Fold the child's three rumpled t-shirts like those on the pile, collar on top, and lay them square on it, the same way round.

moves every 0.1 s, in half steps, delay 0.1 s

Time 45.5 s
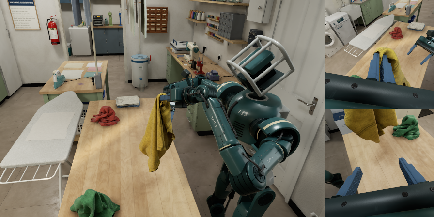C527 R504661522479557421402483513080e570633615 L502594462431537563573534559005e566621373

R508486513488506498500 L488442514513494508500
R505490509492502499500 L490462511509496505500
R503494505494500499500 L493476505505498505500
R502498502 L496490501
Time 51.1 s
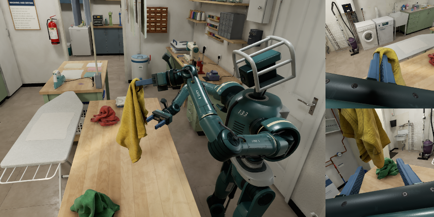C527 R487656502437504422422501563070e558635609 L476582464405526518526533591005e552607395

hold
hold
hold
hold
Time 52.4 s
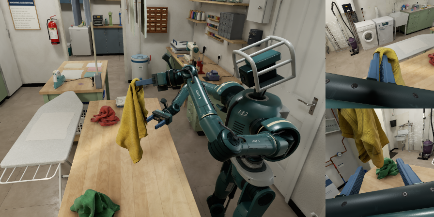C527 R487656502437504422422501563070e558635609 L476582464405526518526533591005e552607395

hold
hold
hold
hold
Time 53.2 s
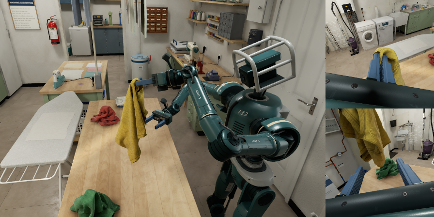C527 R487656502437504422422501563070e558635609 L476582464405526518526533591005e552607395

R496500497
R493502493500502500500
R488504484500504502500
R485504480500506502500
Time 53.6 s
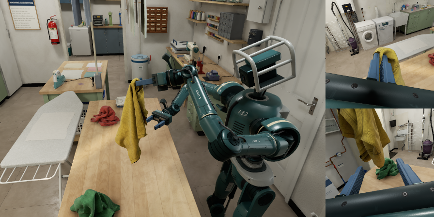C527 R486656501437504423423501563070e557635608 L476582464405526518526533591005e552607395

R476506470500506500500
R467506465500508500500
R465504462500506500500
R465500462500504500500
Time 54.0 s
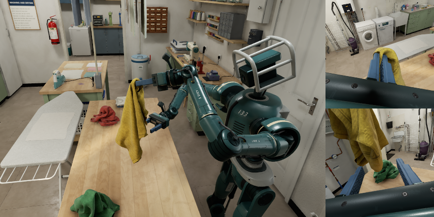C527 R480657494433504426426500567070e549635602 L476582464405526518526533591005e552607395

R465498464
R465498464
R470500469
R477500476
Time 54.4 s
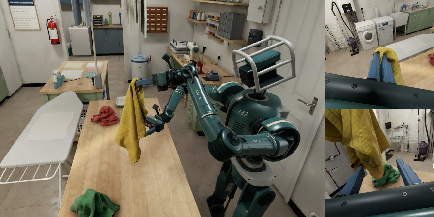C527 R473657486432504426426500568070e541635594 L476582464405526518526533591005e552607395

R486500486
R493498491
hold
hold
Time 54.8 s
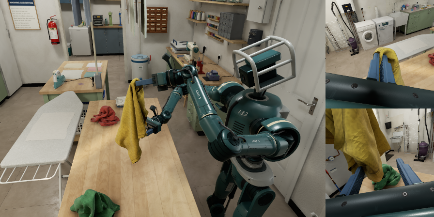C527 R470657483432504427427501568070e538635590 L476582464405526518526533591005e552607395

R500500500
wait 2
R500500500500500500460
R500500500500500500460
R500500500500500500460
R500500500500500500460
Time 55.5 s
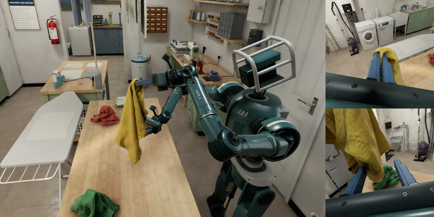C527 R470657483432504427427500568056e537635590 L476582464405526518526533591005e552607395

R500500500500500500460
R500500500500500500462
hold
hold
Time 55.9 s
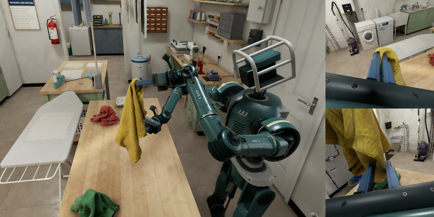C527 R470657483432504427427501568020e537635590 L476582464405526518526533591005e552607395

hold
hold
hold
hold
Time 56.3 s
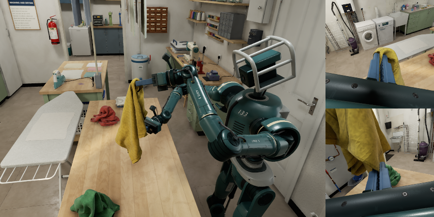C527 R470657483432504427427501568003e537635590 L476582464405526518526533591005e552607395

hold
hold
hold
hold
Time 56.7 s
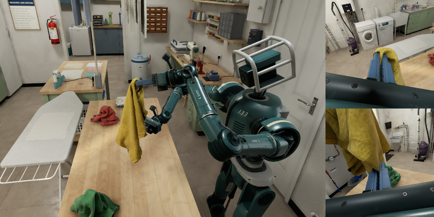C527 R470657483432504427427501568003e537635590 L476582464405526518526533591005e552607395

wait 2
R501498504502498500500 L503500496500500500500
R502494510504498499500 L503502492498504498500
R503488521507496497500 L504506486498508498500e511502479
R503484531509494497500 L507508481498510498500
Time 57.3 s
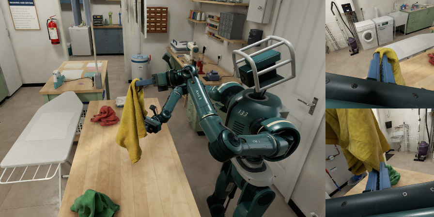C527 R470656484433505426426500567003e538634591 L476582464406527519528533590005e553607394

R504480543512490498500 L514512474499514496500
R506474552517486496500 L519514470499518496500
R506468553519486495500 L517518466499520496500
R506464552519486495500 L517520466497522493500
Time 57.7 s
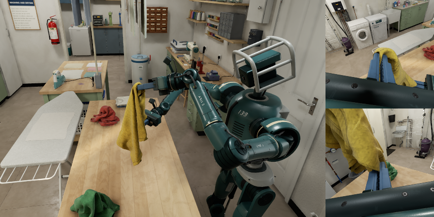C527 R471652493438513423422495562003e544627598 L479585459409530528538533587005e556610387

R507460550519486495500e535450523 L519520468497524493500
R509456550519486493500 L523520471497524493500
R511456548521486493500 L522518473497524493500
R514454541521484495500 L522518475497524493500
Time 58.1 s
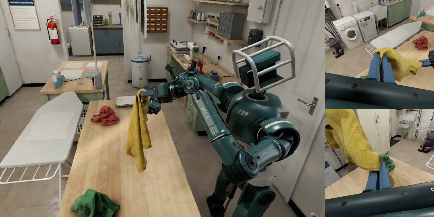C527 R473643504447526419415491553003e551616603 L483589452416534542553533578005e562615378

R511454532523482497500 L520518477495524493500
R513454522520482499500 L517522480493522493500
R516454516520482503500 L517524480491520495500
R518454515519482505500 L519526479491520495500
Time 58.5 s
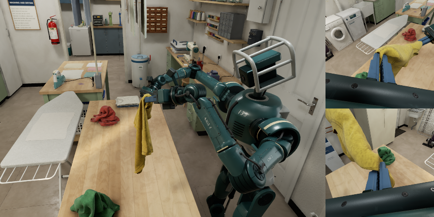C527 R475634511457540419410485540003e555611605 L487593447426540555567532567005e566619373

R518452513519480507500 L521526481489520494500
R518452513519480505500 L519528481489520494500
R516448513519480505500 L519526483489520494500
R516448513519482505500 L520526485489520494500
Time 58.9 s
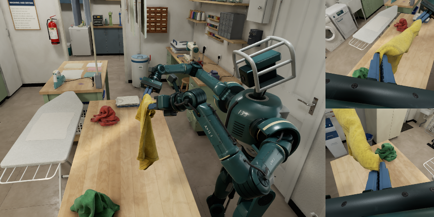C527 R479624515467550420406477524003e556608604 L492599443436547561577534554005e569622371

R519448511519482507500e496466485 L520526489489520494500
R519450509517482507500 L520526491491518495500
R517456507516484504500 L517522492490516497500
R512466502512488502500 L511518494492514497500
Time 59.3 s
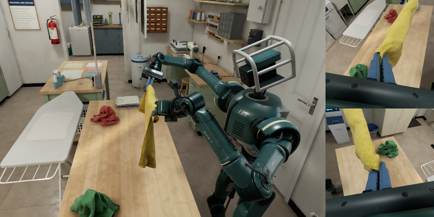C527 R483612517475560424405470508003e555601601 L496604440447554566585535540005e570624370

R506476501508492503500 L507512495494510497500
R504484501506494503500 L504508499
L504504501498502500500
hold
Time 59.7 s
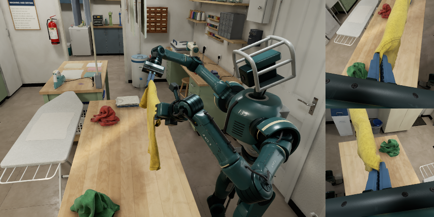C527 R485606518479565427405468499003e553598598 L498607439453558567588534532005e570625369

L500500500
hold
hold
hold
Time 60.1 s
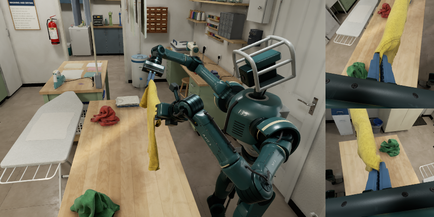C527 R485606518479565427405468499003e553598598 L498607439453558567588535532005e570625369

hold
hold
hold
hold
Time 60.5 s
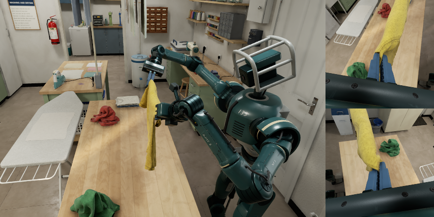C527 R485606518479564427405468499003e553598598 L498607439453558567588535532005e570625369

hold
hold
hold
hold
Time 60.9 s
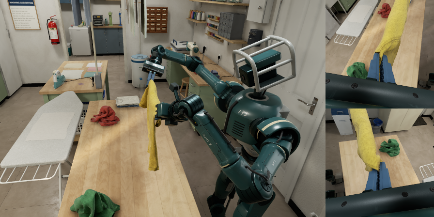C527 R485607518479564427405468499003e553598598 L498607439453558567588535532005e570625369

hold
hold
hold
hold
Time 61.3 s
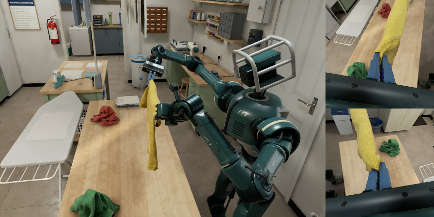C527 R485607518479564427405468499003e553598598 L498607439453558567588535532005e570625369

R500498498 L502506500502500498500
R501496496 L502514502504500499500
R501494490498498498500 L501526504508500499500
R502492486496498497500 L501538504512498500500
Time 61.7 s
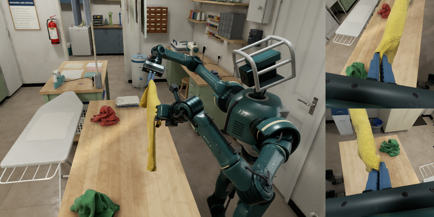C527 R485606517479564427405468499003e553598598 L498609440454557568588534532005e570626369

R503488480494498497500 L501554508516498498500e529540480
R504484476492498497500 L500562514520498499500
R504486472492496497500 L499566518523496497500
R502488472492496497500 L499568520525496498500
